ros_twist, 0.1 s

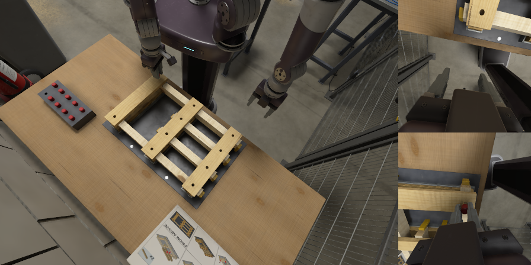R 233 -27 134, 0 0 -100, -100 -5 0, 16. L 188 404 156, 0 0 -100, -20 -98 0, 69. Base. Camera 616 317 768, -34 -10 -93, -46 88 7

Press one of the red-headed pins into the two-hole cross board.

right_twist: {linear: {x: -0.002, y: 0.005, z: -0.051}, angular: {x: 0.00, y: 0.00, z: 0.00}}
right_gripper: {position: 0.000}
left_twist: {linear: {x: 0.000, y: 0.000, z: 0.000}, angular: {x: 0.00, y: 0.00, z: 0.00}}
left_gripper: {position: 0.069}
cmd_vel: {linear: {x: 0.000, y: 0.000}, angular: {z: 0.00}}
